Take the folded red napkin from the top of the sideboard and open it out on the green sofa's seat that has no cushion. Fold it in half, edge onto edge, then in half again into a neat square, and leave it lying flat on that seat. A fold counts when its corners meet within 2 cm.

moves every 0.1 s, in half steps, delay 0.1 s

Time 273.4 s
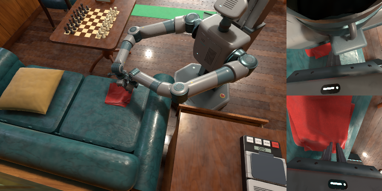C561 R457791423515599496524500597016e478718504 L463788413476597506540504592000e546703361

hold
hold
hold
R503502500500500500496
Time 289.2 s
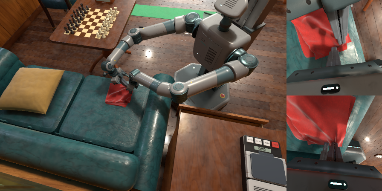C561 R460785424547588488524500597002e479719501 L463791414476597505540505592000e546705362

R521496494
R524500493
R525504492
R522504492
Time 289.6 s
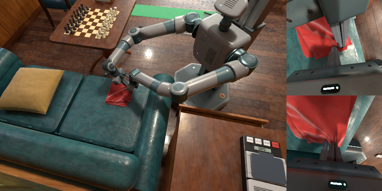C561 R463785423547588488524500597002e479719502 L463791414476597505540505592000e546705362

R518504494
R511502496
hold
hold
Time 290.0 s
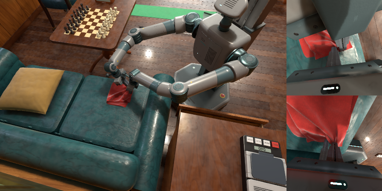C561 R465786422547588488524500597002e479720502 L463791414476597505540505592000e546705362

hold
L501494498
L504482495
L503468487
L500454472501498498500
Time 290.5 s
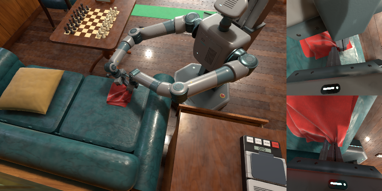C561 R465786422547588488524500597002e479720502 L463789413476597505540505592000e546703361

L490450437501492496500
L476454403500486490500e507482485
L464464374501482486500e500488500
L457472364500478484500e491500521
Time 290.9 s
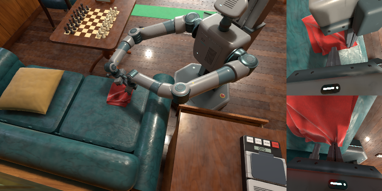C561 R465786422547588488524500597002e479720502 L460782401480598504534503594000e547700358

L458482378500480484500
L468488401500482487500
R501496493502500507500 L481494438499488492500
R500498487503500515500
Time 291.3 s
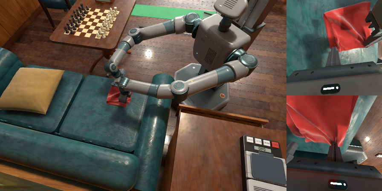C561 R465786422546588488524500597002e479720502 L454780384488599504525499597000e545701363

R498498477505500525500
R494500472509500533500
R494506472509500536500
R495510478509500536500
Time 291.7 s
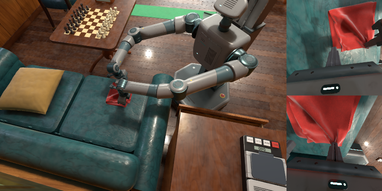C561 R464787418533594492524500597002e478718501 L453780382488599503524500597000e544702364

R497514485507500532500
R498512490505500525500
R498508493
R500502497501500508500
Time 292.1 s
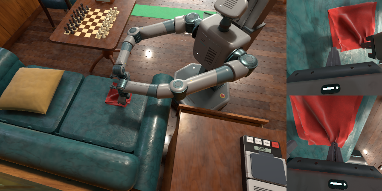C561 R464789416518598496524500597002e478717500 L453780382488599503524500597000e544702364

hold
hold
hold
R501498498498500493500
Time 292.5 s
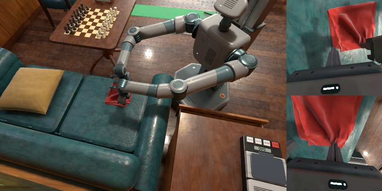C561 R464789416517599495524500597002e478717500 L453780382488599503524500597000e544702364

R500500500497500485500
R500500500494500472500
R500500500491500464500
R500502500491500464500
